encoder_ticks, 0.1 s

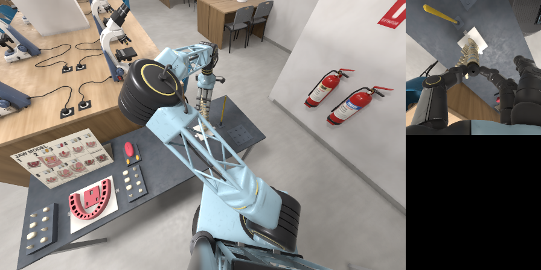R joints -71 54 -73 96 54 72 171, 681 301 396, 1 0 -100, -100 8 -1, 23, tips 0 -24 176, 30 95 176, 0 22 178, -30 95 176. Torso joints 580. Camera 9 215 998, 54 9 -84, 16 -99 0
1243,2662,1217,3136,2661,2873,3989,23,0,-24,176,30,95,176,0,22,178,-30,95,176,580

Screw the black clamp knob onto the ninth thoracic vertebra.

1246,2648,1230,3137,2647,2863,3923,23,0,-24,175,30,95,176,0,22,177,-30,96,176,580
